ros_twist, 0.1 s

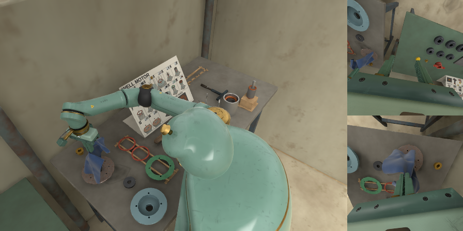R 576 -171 191, -1 0 -100, 99 -16 -1, 2. L 408 239 303, 31 -15 -94, 42 91 0, 55. Base. Camera 119 330 952, 14 -70 -70, -98 -18 -1

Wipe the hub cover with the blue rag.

right_twist: {linear: {x: 0.033, y: 0.063, z: -0.149}, angular: {x: 0.00, y: 0.00, z: 0.00}}
right_gripper: {position: 0.000}
left_twist: {linear: {x: 0.000, y: 0.000, z: 0.000}, angular: {x: 0.00, y: 0.00, z: 0.00}}
left_gripper: {position: 0.055}
cmd_vel: {linear: {x: 0.000, y: 0.000}, angular: {z: 0.00}}
